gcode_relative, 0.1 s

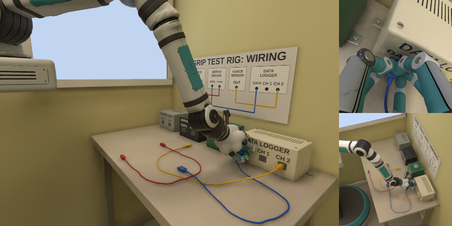R 699 -347 50, 81 -9 -58, -34 -89 -32, 8, tips 0 -10 140, 4 -1 136, 8 8 141, 0 15 141, -10 -12 141. Camera 99 -670 315, 61 77 -20, 79 -62 1

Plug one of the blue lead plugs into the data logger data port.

G91 G1 X0.7 Y-0.1 Z-0.2 A0.0 B0.0 C0.0 S6.1
M100 (thumb) 0.0 -3.0 3.0
M100 (index) 2.4 -1.5 4.2
M100 (middle) 1.7 1.9 3.5
M100 (ring) 0.2 2.6 3.1
M100 (little) -2.3 -3.4 3.6
